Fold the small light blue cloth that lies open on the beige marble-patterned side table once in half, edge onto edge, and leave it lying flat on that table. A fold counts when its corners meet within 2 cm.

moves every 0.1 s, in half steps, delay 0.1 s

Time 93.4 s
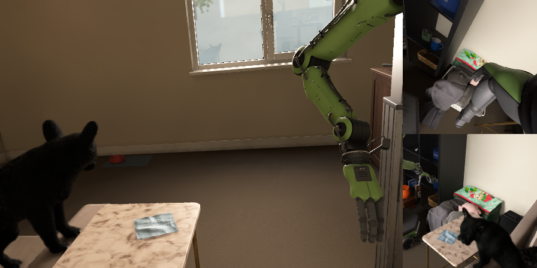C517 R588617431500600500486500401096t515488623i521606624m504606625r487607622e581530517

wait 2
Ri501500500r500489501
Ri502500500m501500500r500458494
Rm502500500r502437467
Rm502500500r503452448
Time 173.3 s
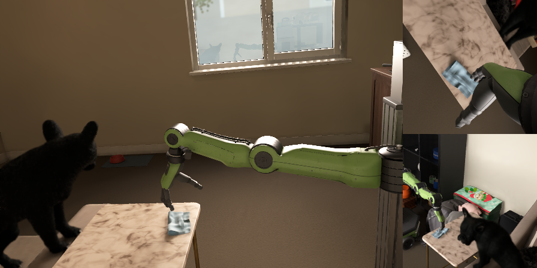C517 R474631515544587520413548485096t515487623i521605624m504606625r488606622e539590488

R516480547511502498500
R517484551508502500500
R516490547506502501500
R511496531
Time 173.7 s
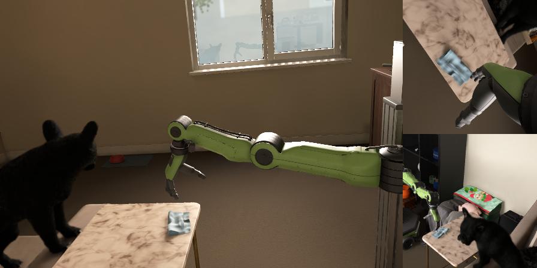C517 R477627525545585527414549489096t515487623i521605624m504606625r488606622e541589492

hold
hold
hold
hold
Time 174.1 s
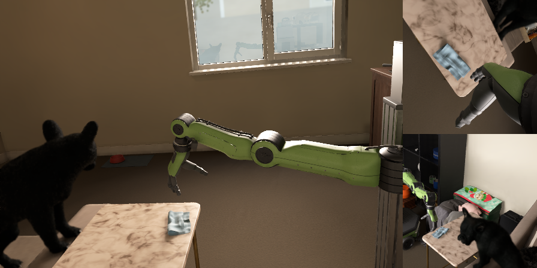C517 R478626529545585527413549490096t515487623i521605624m504606625r488606622e542588494

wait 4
R500508500e500510500
R500526500e500526500
R502542500e500538500
R502548500e500544500
R502544500e500544500
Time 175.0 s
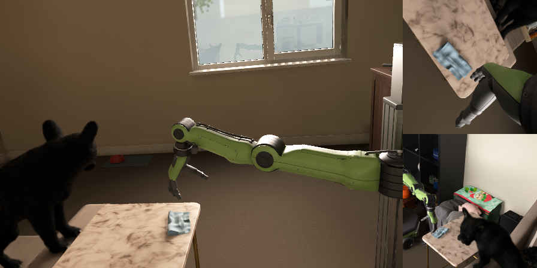C517 R478631529545585527414549490096t515487623i521605624m504606625r488606622e542593493

R500534498e500540500
R500516498e500522500
hold
hold
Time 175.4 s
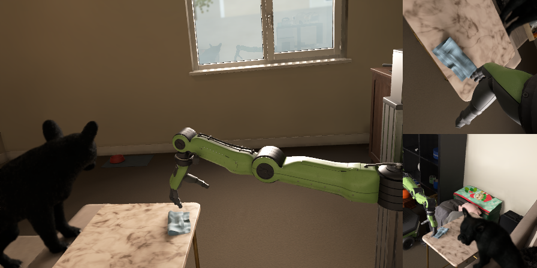C517 R478639528545585527414549490096t515487623i521605624m504606625r488606622e542601493

hold
hold
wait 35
R502506502500500498500
R502510502
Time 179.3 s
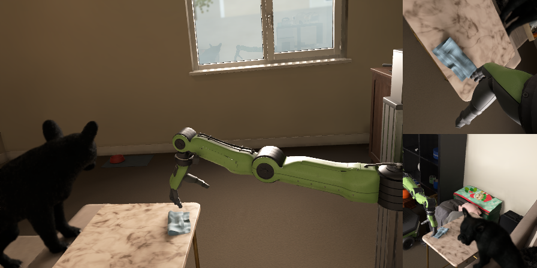C517 R478639528545585527413549490096t515487623i521605624m504606625r488606622e542601493

R500512502
R500512500
R500510500500500498500
R500508500
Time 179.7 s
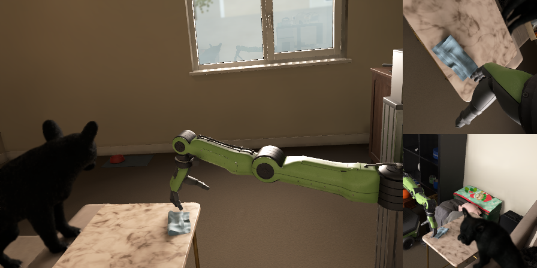C517 R478641529546585527414550490096t515487623i521605624m504606625r488606622e542601493

R502506500
R504502501500500498500
R506500501501500496500
R508500502501500496500
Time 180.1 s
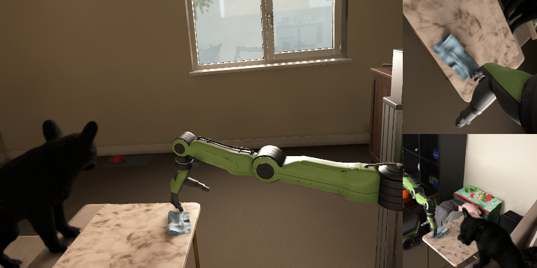C517 R479642529547584528415551490096t515487623i521605624m504606625r488606622e542600493

R508500502501500496500i501499501
R508500502501500496500
R510500502501500496500i501499500
R510500502501500496500
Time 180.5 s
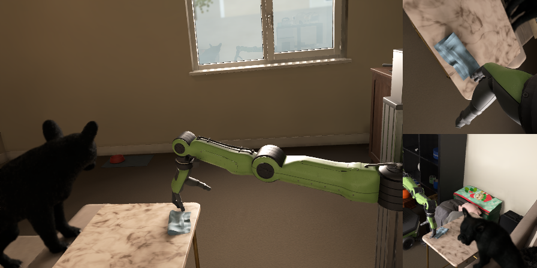C517 R480642529549583528416553490096t515487623i521606624m504606625r488606622e542600493

R506500501501500496500
hold
Ri500505498
hold
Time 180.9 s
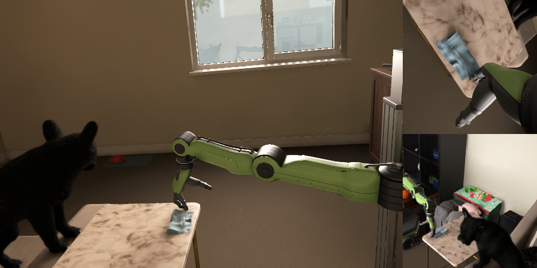C517 R481642530551581528417555491096t515487623i521601626m504606625r488606622e542600493

hold
hold
Ri500506498
Ri500507497
hold
Ri500505498
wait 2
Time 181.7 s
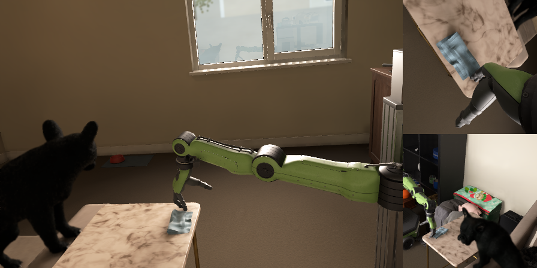C517 R481642530551581529417555490096t515488623i521605624m504606625r488606622e542600493

Ri501505498
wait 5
Ri501503498
hold
Ri501503499
hold
hold
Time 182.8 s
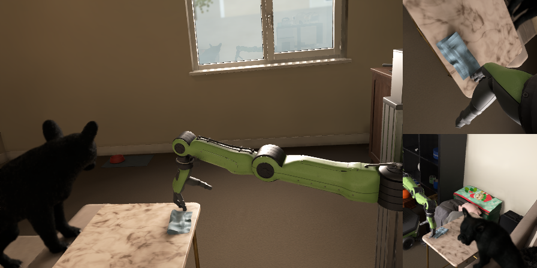C517 R481642530550582528417555491096t515487623i521606624m504606625r488606622e542600493

hold
Ri500502499
hold
Ri500501499
hold
Ri501501500
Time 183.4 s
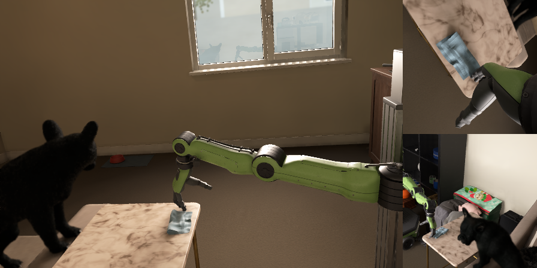C517 R481642530550582528417555490096t515487623i521607623m504606625r488606622e542600493

Ri501499501
Ri501500500
hold
hold
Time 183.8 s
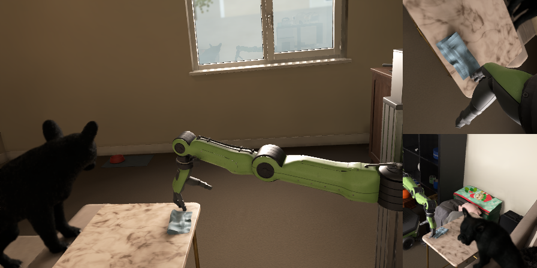C517 R481642530550582528417555490096t515487623i521606624m504606625r488606622e542600493

hold
hold
Ri500499500
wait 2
Ri500498501
Ri500496502
Ri500495502
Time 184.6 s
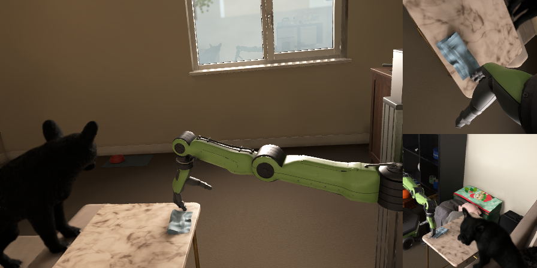C517 R481642530550582528417555490096t515487623i521605624m504606625r488606622e542600493

hold
Ri501497500
hold
Ri500503499
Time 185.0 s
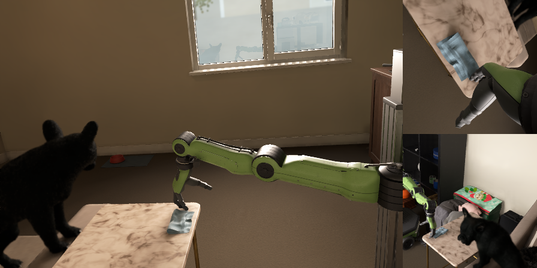C517 R481642530551581528417555490096t515487623i521599626m504606625r488606622e542600493

Ri500505499
Ri500505499
hold
Ri500503499
Ri500504499
hold
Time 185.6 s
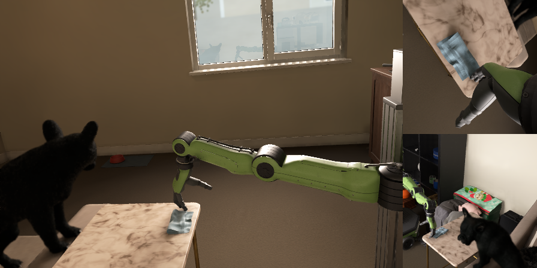C517 R481642530551581529417555490096t515488623i521604624m504606625r488606622e542600493

hold
hold
Ri500502498
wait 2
R500492498502500498500
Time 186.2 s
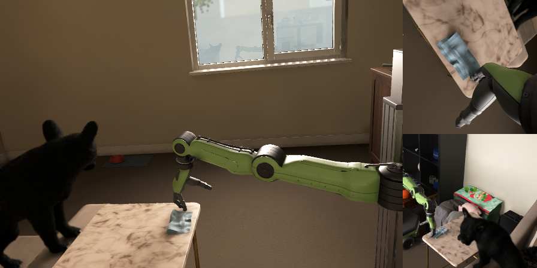C517 R481642530551581528417555490096t515488623i521605625m504606625r488606622e542600493

R500482498504500499500
R503476497502502500500i500503499
R505478495500506500500i500502499
R510484492494512499500
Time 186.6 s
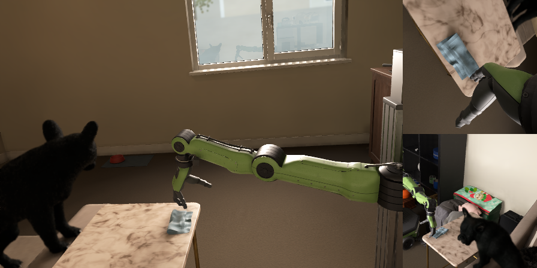C517 R481639529551581530417555492096t515487623i521604625m504606625r488606622e542599493

R513488487490516498500
R516492483488520497500
R518494484489520495500
R520496484487520495500
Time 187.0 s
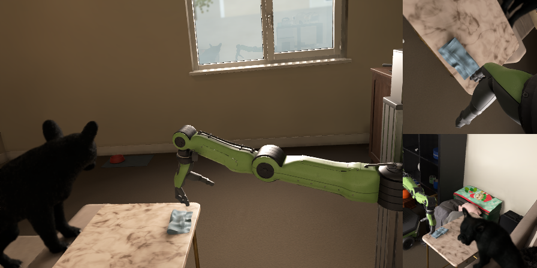C517 R484636526554582519417556498096t515487623i520602625m504606625r488606622e542600494

R518498484487520495500
R511500488490514498500
R505500495496504499500
hold
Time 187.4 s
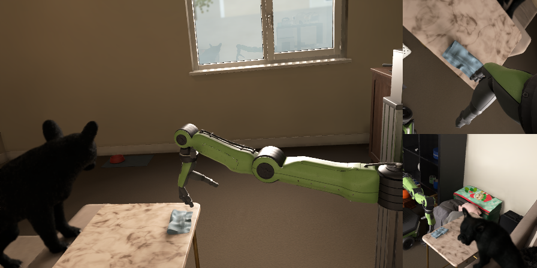C517 R487636523558581505419558503096t515488623i520602625m504606625r488606622e542601495

hold
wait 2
Rm500507499
Rm500515496
Rm500514496
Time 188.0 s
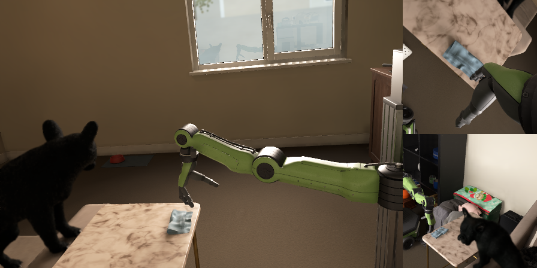C517 R487636523559581505419559503096t515488623i520602625m504610624r488606622e542601495

Rm500511497
Rm500507498
Rm500506499
Rm500505499
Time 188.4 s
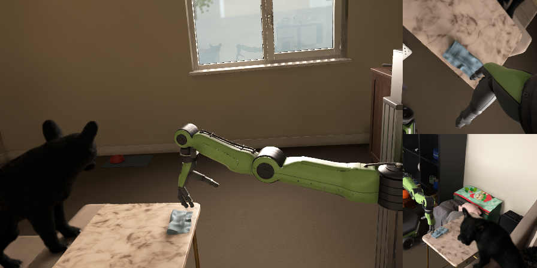C517 R487636523559581505419559503096t515487623i520602625m504625620r488606622e542601495

Rm500504499
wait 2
Ri501506498m501513491
Ri502506498m501514491
Ri502506497m500513490
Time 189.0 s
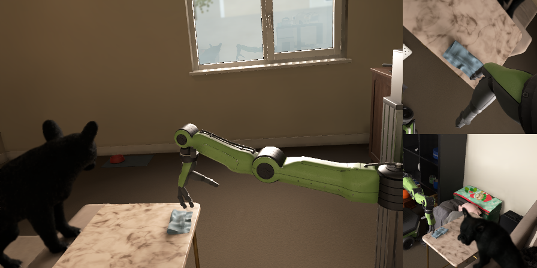C517 R487636523559581505419559503096t515487623i521603625m504634617r488606622e542601495

Ri501506497m500508493
Ri500506497m500506494
Rm500504497
Ri500506497
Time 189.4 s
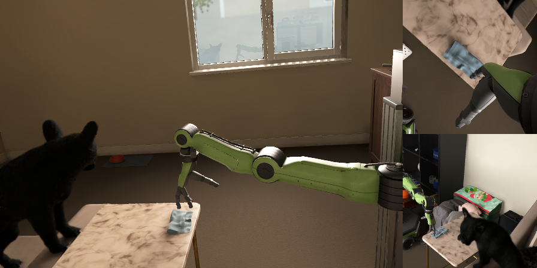C517 R487636523559581505419559503096t515487623i522606624m504649606r488606622e542601495

Ri501506497m500502498
Ri501506497m500503497
Ri501506497m500502498
Ri500506497m500501499
Ri500506497
